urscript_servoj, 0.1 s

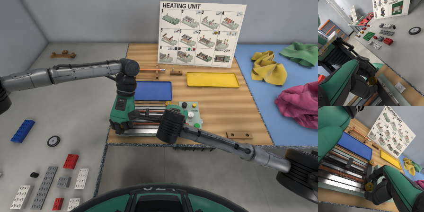R joints 30 29 -68 124 -1 -102 82, 355 -39 866, 0 0 -100, 97 -26 0, 24, tips 15 25 124, 23 64 126, 6 64 125, -10 40 66, -22 39 60. L joints 75 33 -96 90 100 -101 -135, 356 137 867, 0 0 -100, 97 -26 0, 23, tips 15 -26 124, 24 -64 126, 7 -64 125, -10 -40 66, -22 -39 60. Torso joints 317. Base. Head 0 52. Camera 99 1 1362, 57 0 -82, 0 -100 0
servoj([0.5242, 0.5003, -1.1836, 2.1586, -0.0205, -1.7868, 1.4388]) # right
rq_move(191) # right
set_thumb([0.015, 0.025, 0.124]) # right
set_index([0.023, 0.064, 0.126]) # right
set_middle([0.006, 0.064, 0.125]) # right
set_ring([-0.010, 0.040, 0.066]) # right
set_little([-0.022, 0.039, 0.060]) # right
servoj([1.3113, 0.5742, -1.6709, 1.5794, 1.7500, -1.7713, -2.3640]) # left
rq_move(193) # left
set_thumb([0.015, -0.026, 0.124]) # left
set_index([0.024, -0.064, 0.126]) # left
set_middle([0.007, -0.064, 0.125]) # left
set_ring([-0.010, -0.040, 0.066]) # left
set_little([-0.022, -0.039, 0.060]) # left
set_torso([0.317])
set_base([0.000, 0.000, 0.0000])
set_head([-0.0014, 0.9086])

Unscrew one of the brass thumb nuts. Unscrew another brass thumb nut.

servoj([0.5924, 0.7032, -1.2137, 2.2415, 0.1671, -1.4249, 1.1203]) # right
rq_move(245) # right
set_thumb([0.018, 0.051, 0.117]) # right
set_index([0.022, 0.053, 0.122]) # right
set_middle([0.006, 0.054, 0.121]) # right
set_ring([-0.010, 0.041, 0.063]) # right
set_little([-0.021, 0.040, 0.058]) # right
servoj([1.2632, 0.6921, -1.6011, 1.5975, 1.8621, -1.6043, -2.0496]) # left
rq_move(245) # left
set_thumb([0.017, -0.049, 0.117]) # left
set_index([0.022, -0.055, 0.122]) # left
set_middle([0.006, -0.054, 0.121]) # left
set_ring([-0.010, -0.040, 0.063]) # left
set_little([-0.021, -0.039, 0.058]) # left
